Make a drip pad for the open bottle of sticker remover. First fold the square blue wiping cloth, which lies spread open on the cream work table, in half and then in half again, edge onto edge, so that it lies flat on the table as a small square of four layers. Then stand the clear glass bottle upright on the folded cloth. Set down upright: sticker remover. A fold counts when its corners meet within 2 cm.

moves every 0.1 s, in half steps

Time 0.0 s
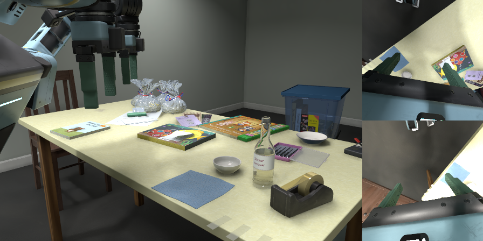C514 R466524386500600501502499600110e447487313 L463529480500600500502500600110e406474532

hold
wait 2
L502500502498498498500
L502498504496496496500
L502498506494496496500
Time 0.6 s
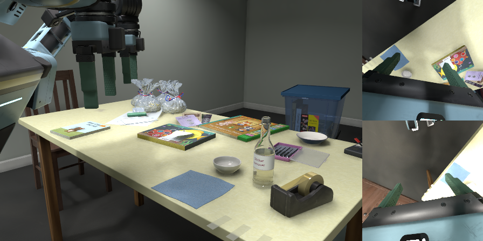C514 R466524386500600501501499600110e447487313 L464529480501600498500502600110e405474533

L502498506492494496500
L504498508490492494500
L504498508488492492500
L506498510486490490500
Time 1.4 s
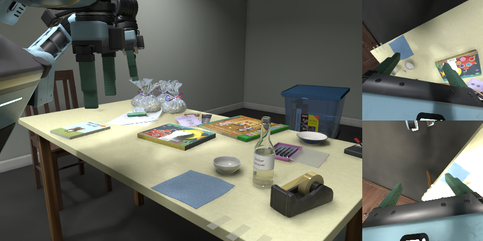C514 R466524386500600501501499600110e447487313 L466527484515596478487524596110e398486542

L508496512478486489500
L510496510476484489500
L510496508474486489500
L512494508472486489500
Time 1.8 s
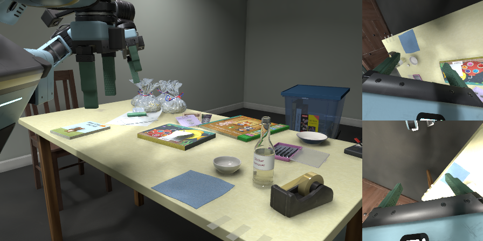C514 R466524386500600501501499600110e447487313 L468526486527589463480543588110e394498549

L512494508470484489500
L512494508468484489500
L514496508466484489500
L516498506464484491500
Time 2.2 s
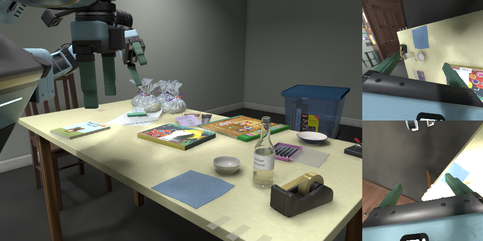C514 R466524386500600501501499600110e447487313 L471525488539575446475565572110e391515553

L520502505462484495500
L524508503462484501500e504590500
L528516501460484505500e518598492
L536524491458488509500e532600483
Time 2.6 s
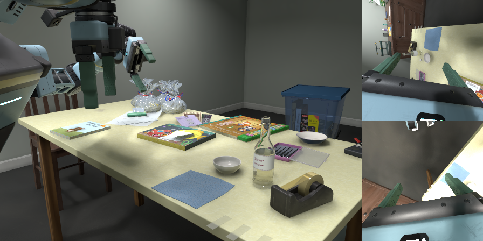C514 R466524386500600501501499600110e447487313 L476527488545560434468580550110e392535553

L540534481460492515500e541592477
L541536467464496519500e551578471
L541538453471500523500e559568467
L540536437475506523500e567556462
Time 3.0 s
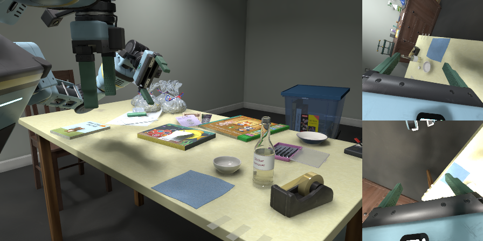C514 R466524386500600500501500600110e447487313 L485535480539545420453585525110e403553547

L538532425479510523500e571546458
L534528413483512522500e575538452
L528526403487514522500e575528450
L523526397493516522500e577516448
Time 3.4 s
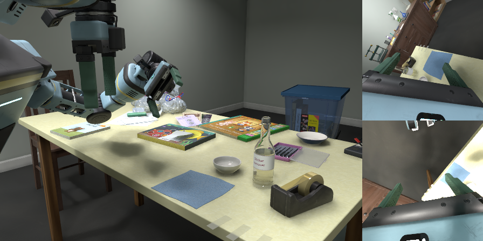C514 R466524386500600500501500600110e447487313 L492542460523540411441578520110e419561537

L517524394499516520500e575506448
L511522394504518518500e575494448
L503524396508518518500e571486448
L500526402514516518500e567478448
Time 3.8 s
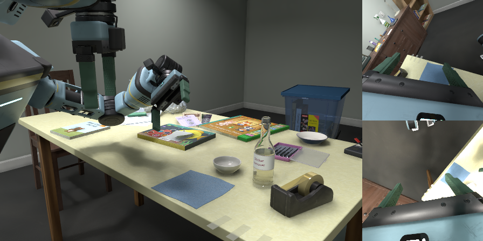C514 R466524386500600500501500600110e447487313 L494546440507545411435570530110e435561526

L496530410518516518500e561470452
L494534420522514515500e555464457
L492538430526512511500e551460457
L493538440528510509500e547458457
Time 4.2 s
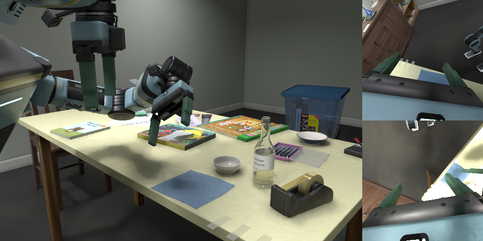C514 R466524386500600500501500600110e447487313 L493554421490561421432554550110e448553516

L493538448530510509500e543454457
L495540458532508507500e539452459
L497540466532504503500e533450463
L497538476534502501500e529450463
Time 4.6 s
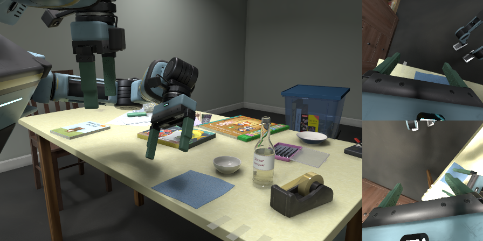C514 R466524386500600500501500600110e447487313 L492563412483577438433537564110e456543507

L502534484534502499500e525450463
L506532492532500499500e523450463
L508530498532498499500e519452466
L512526506532498497500e513452472
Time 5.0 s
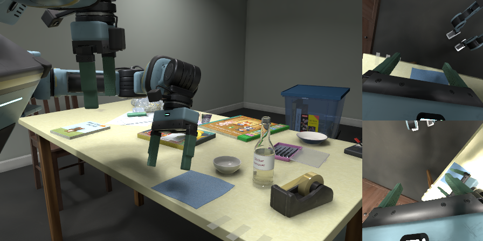C514 R466524386500600500501500600110e447487313 L493570411484590459433520571110e461533499

L514522510530498493500e511454472
L516518514528496493500e509456474
L516514516528494493500e507458474
L518512520526494493500e505462476
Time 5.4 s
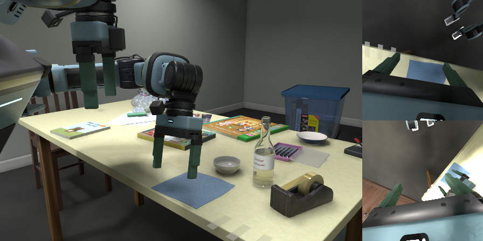C514 R466524386500600500501500600110e447487313 L496574413488596476431510572110e463523493

L518508520522494491500e505464476
L518506520520496494500e502470482
L518502520518496494500e502472482
L516500520518494494500e502474482
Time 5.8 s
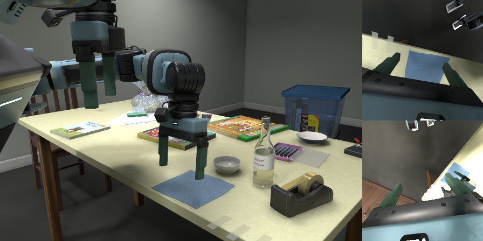C514 R466524386500600501501499600110e447487313 L500575418494600492429502570110e464517489

L514498518516494494500e498476490
L510500514512496496500e500480488
L510498512508498496500
L508498508506498496500
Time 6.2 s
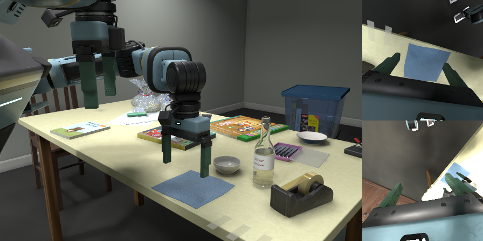C514 R466524386500600501501499600110e447487313 L503574421498600500427499568110e464512487

L504500506
L502500502502500500500
hold
L500500500
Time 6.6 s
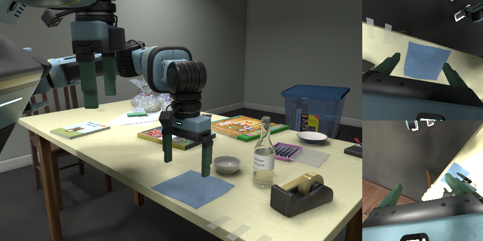C514 R466524386500600501501499600110e447487313 L503574421498600501427498568110e464512486

hold
L500500500500500500479
R498502488 L510506500
R495504468 L526516499500500500465
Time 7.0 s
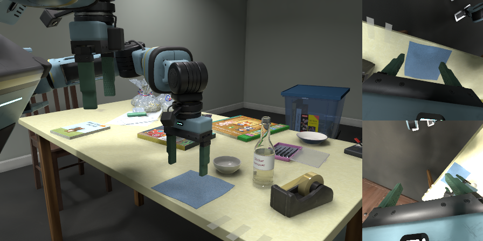C514 R466524385500600500501500600110e447487312 L504575421498600501427498568090e464512486

R493508442 L536524497
R492510424 L540524497500500500471
R490510414e462522427 L540524499
R490510414e456522427 L538524499500500498482
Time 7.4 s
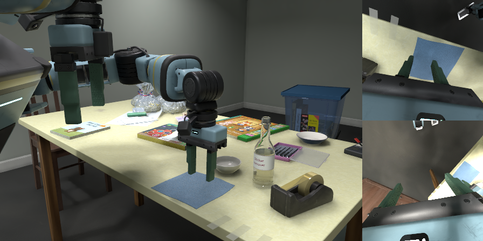C514 R464526368501600501502499600110e441491299 L513581421498600501427498568039e465517481

R490510422e460522439 L534528499
R492508438e467520453 L528532499
R495504462 L518538500500500500500
R498502484 L508548502
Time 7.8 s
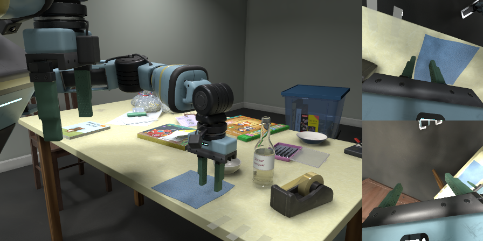C514 R462528356501600501502499600110e434496288 L518588421498600502427498568036e466522476

L504544500e500518494
L500538500e500512496
L500524500
hold
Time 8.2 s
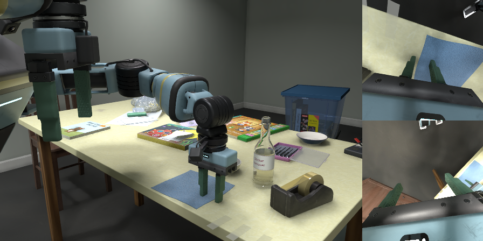C514 R462528356501600500502500600110e434495288 L518594421499600501427498568036e466525475

hold
L500506500
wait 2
L498506502500500500497
L496506502500500500489
L494506504
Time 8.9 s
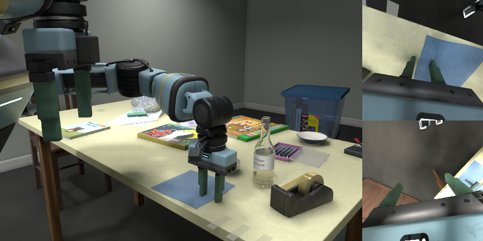C514 R462528356501600500502500600110e434495288 L518594421498600502427498568036e466525475

L494506506500500500481
L492506508
L492506508500500500479
L494506508
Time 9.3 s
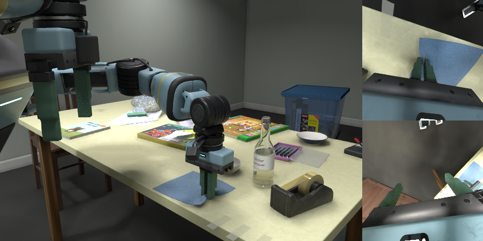C514 R462528356501600500502500600110e434495288 L517594422498600501427498568008e466524477

L494506508502500502495
L492506508
L492506508
hold
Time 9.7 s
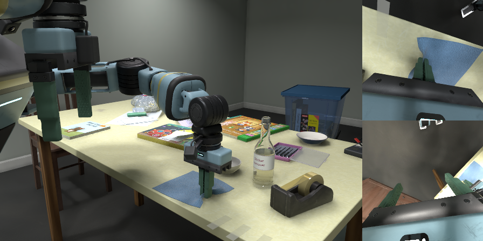C514 R462528356501600500502500600110e434495288 L515594424498600502427497568003e466524479

hold
hold
L494486502494504494500
L488464502486508486500
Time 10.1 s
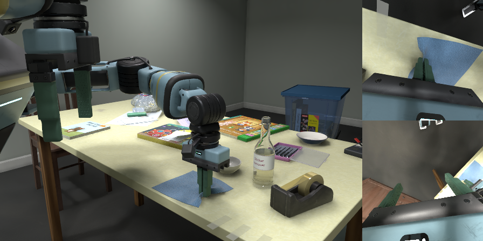C514 R463528356500600501502499600110e434496288 L515594424499600501427499569003e466524481

L484448506477508477500
L478448511473506473500
L475456521467502469500e461478613
L471466529465500467500
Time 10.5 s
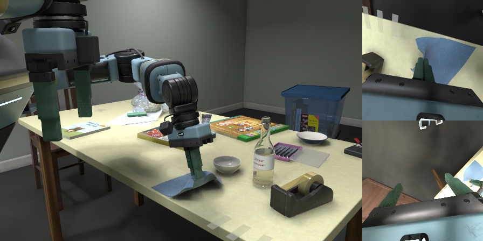C514 R463528356501600501502499600110e434495288 L510582427522595478434531568003e460518501

L467478535463500465500
L465494535463502465500
L467510535465502467500
L467522533469500473500
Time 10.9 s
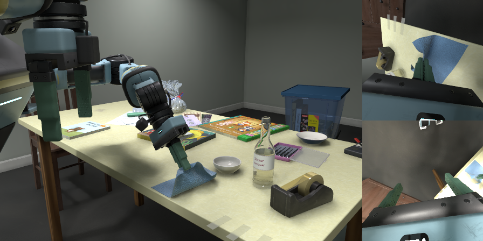C514 R462528356501600500502500600110e434495288 L503581434542580458444559558003e446523525

L469530531478500481500
L475532525488500488500
L486522514
hold
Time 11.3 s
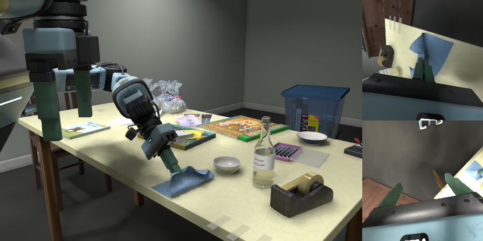C514 R462528357501600500502500600110e434495288 L498587439549571449451571551003e437531534

L500500500500500500500
hold
hold
hold
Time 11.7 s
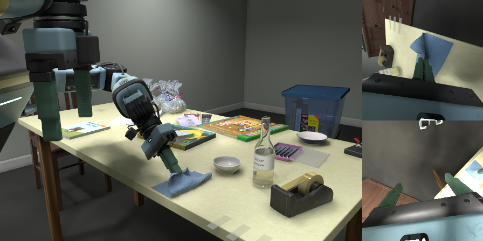C514 R463528356501600500502500600110e434495288 L498587439549571449451571551003e437531534

hold
hold
hold
hold
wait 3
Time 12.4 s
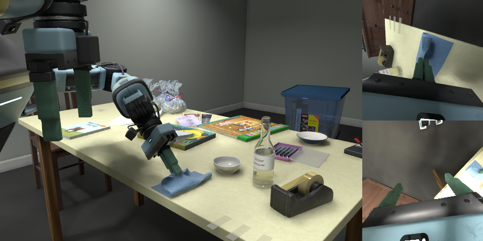C514 R463528356501600500502500600110e434495288 L498587439549571449451571551003e437531534

L498510504500506500500
L496520510500510500500
L496522512500508500500
L496520510500504500500
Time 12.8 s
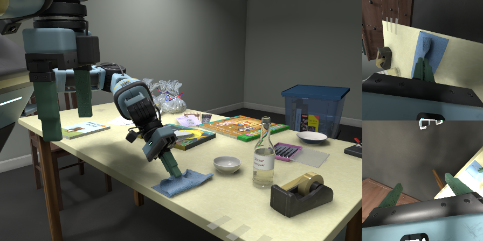C514 R463528356501600500502500600110e434495288 L497589440547571447453571553003e436531535

L496512504
L498504502500500500511
L502498498
L504496496500500500521
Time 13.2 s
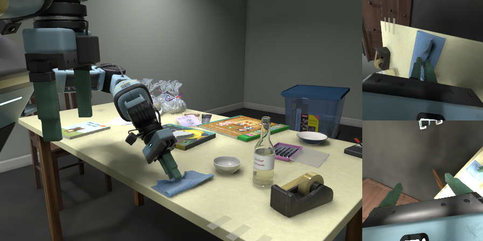C514 R462528356501600500502500600110e434495288 L497591441546571447454571553014e435532535

L504496496
L502498498
L492488510e492486508
L481478520502502500500
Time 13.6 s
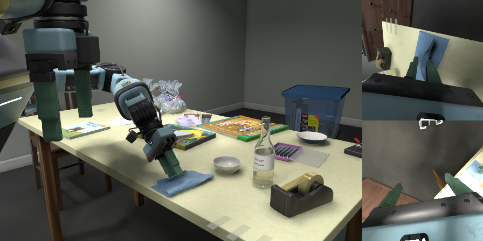C514 R463528356501600500502500600110e434496288 L497590440546571447454571553024e435530536

L479474521510512500500
L484476510520522501495
L492480496532534503500
L498482488540544505497
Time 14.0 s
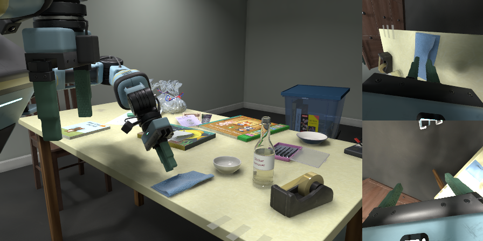C514 R462528356501600500502500600110e434496288 L494585444540576449460564565019e435524536

L503482480542548505500e555450447
L507486474542548503500e558452437
L507492476542548503500
L506496482542546503500
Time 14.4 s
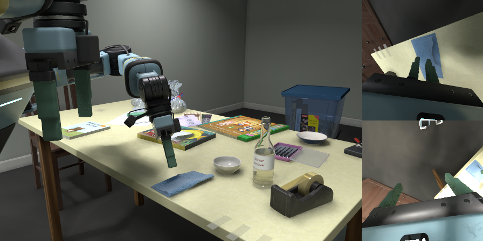C514 R463528356501600500502500600110e434495288 L495581439521592467491535593017e447514523

L506500486544548503500
L508498486544548503500
L508498484546548503500
L510500484546548503500e536472411
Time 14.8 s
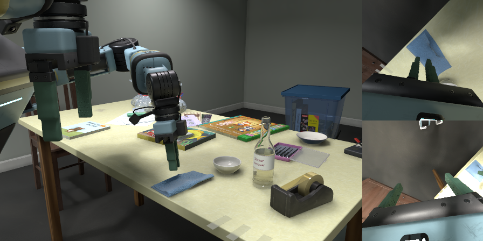C514 R463528356500600500502500600110e434496288 L496581436511599493525504597017e456509507

L512498482544548503500e530472409
L512498484540544503500
L506500490526528501500
L502500496510510500500
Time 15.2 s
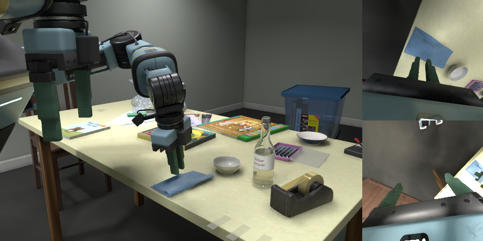C514 R463528356500600500502500600110e434495288 L498581433511598517553480582017e461505491

hold
hold
L496504500504504496519
L492508498510508490538
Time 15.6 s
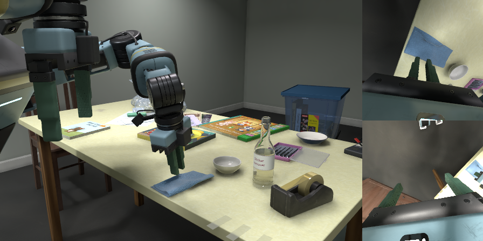C514 R463528356501600500502500600110e434495288 L498581432512597519554478581024e461505490

L486510496514508488500
L484510496516508488529
L482512496518512486500
L482514496520514482500
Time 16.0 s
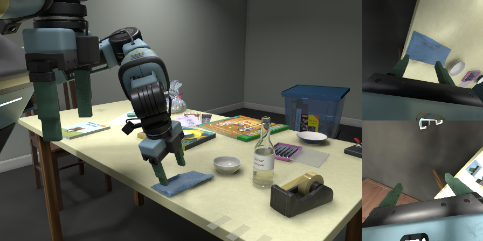C514 R463528356500600500502500600110e434495288 L495583432524593528557463574067e462503485

L480514497525518475500
L478514495533522471500
L476514493535522469500e502492418
L478514493531520473500e500496424
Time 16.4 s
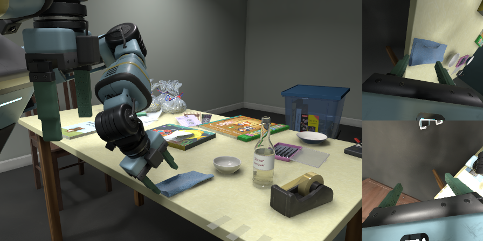C514 R462528356500600500502500600110e434496288 L491586431543581540557441557067e463501472

L486508496518512484500e499500452
L494502500506504494500
L500500500
hold
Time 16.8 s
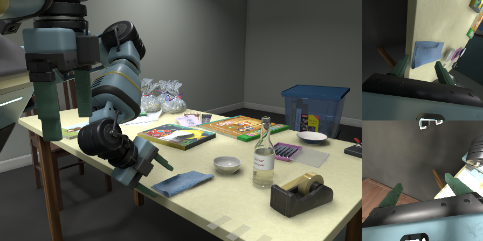C514 R462528356501600500502500600110e434495288 L488588430555570545554429545067e462501466

L500504500500500502503
L500518502
L500534504500498500503
L500542504
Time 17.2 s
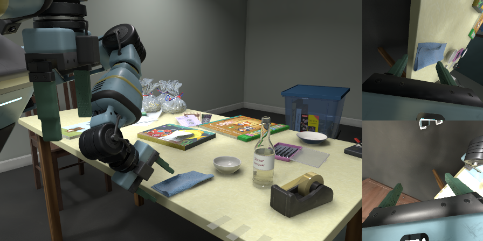C514 R462528356501600500502500600110e434495288 L488591431554571546554429546073e463504466

L502542502
L500536502
L500530500
L500526500
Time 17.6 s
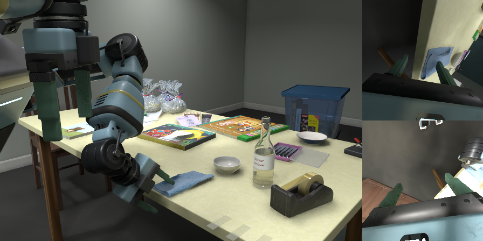C514 R463528356501600500502500600110e434495288 L488599431554571546554429546073e465510464

L500522500e502514492
L500514500e500504492
hold
hold
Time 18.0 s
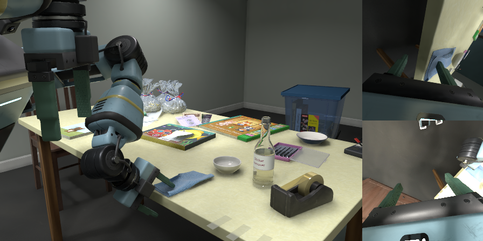C514 R462528356501600500502500600110e434496288 L488601431555569547552428545074e465511462

L486508490
L475506479
L469506473
L471504477498500504497
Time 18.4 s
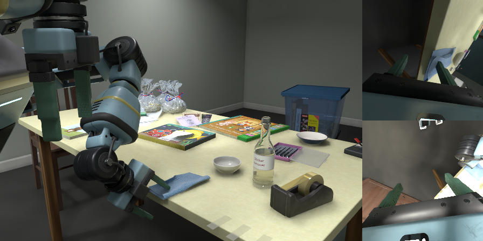C514 R462528356501600500502500600110e434496288 L485601428555569546553428545074e464511459

L488490492
L506476508498500504495
L520466517
L520466519498500500491
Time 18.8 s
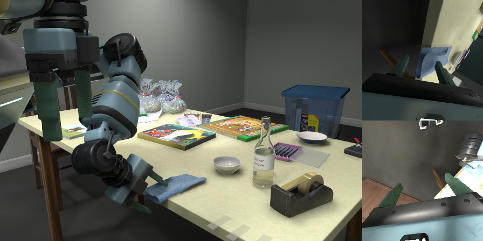C514 R463528356501600500502500600110e434496288 L485597428554570546554429545068e464508462

L516468514
L510470508500500500487e494474512
L504476504e494476506
L500482502500500500483
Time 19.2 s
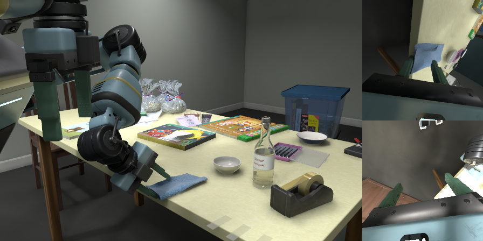C514 R463528356501600500502500600110e434496288 L487590430554571546554429546046e463503465

L498492498
L494500494500500500481
L490508490
L490510490500500500486
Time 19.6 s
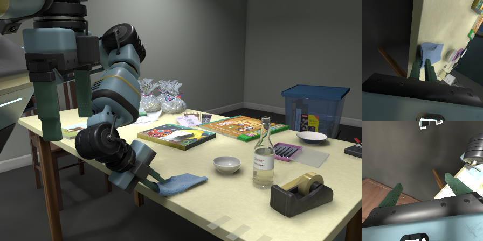C514 R463528356501600500502500600110e434496288 L487590429554571546554429546012e463503465

L492508492
L492506494
hold
hold
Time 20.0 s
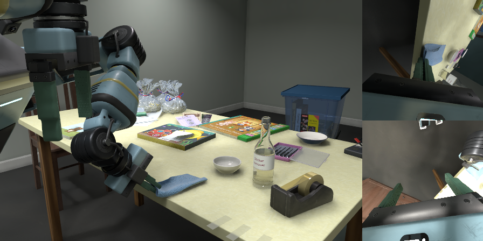C514 R463528356501600500502500600110e434496288 L485591428554571546554429546003e463504463

hold
L504488502488498516500
L510474504475498531500
L516466508467498537500
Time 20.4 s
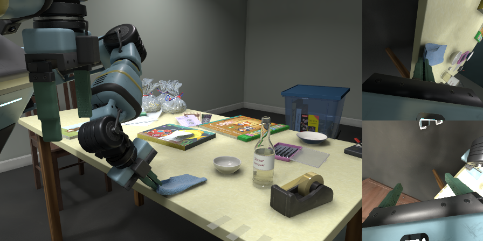C514 R463528356501600501502499600110e434496288 L486589428546580540561440552003e463502471

L520466513467500537500
L524468519467500537500
L529470525467500539500e482506590
L531474527467500539500
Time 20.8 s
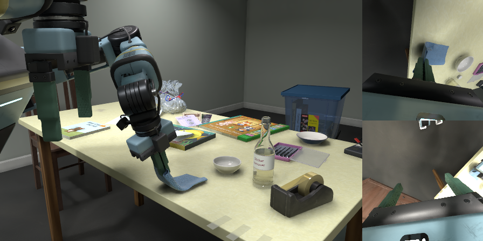C514 R462528356501600501502499600110e434496288 L491582432521596518573473563003e460502492

L533480527467500537500
L535496531467500537500
L539508535469500537500
L539518535471502535500
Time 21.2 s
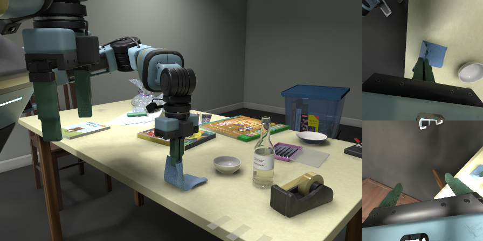C514 R462528356501600500502500600110e434496288 L498580439493600494575509565003e458510504

L537522531473502531500
L531528527479500523500
L525532521486500516500
L514522512492500508500
